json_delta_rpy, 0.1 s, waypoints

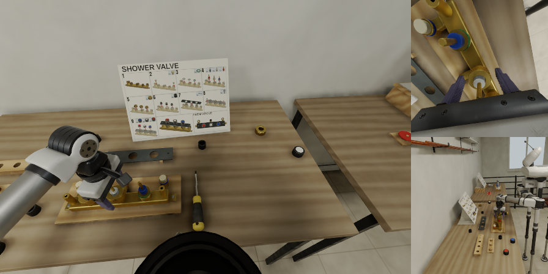R 510 230 70, 0 0 -100, -97 23 0, 69. Base. Head -6 47. Camera 249 -8 565, 68 -7 -73, -10 -100 0

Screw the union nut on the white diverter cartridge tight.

{"arm": {"position": {"x": 0.0, "y": 0.9, "z": 0.6}, "rotation": {"roll": 0.0, "pitch": 0.0, "yaw": 16.5}}, "base": {"forward": 0.0, "left": -0.2, "turn_left": 0.0}}
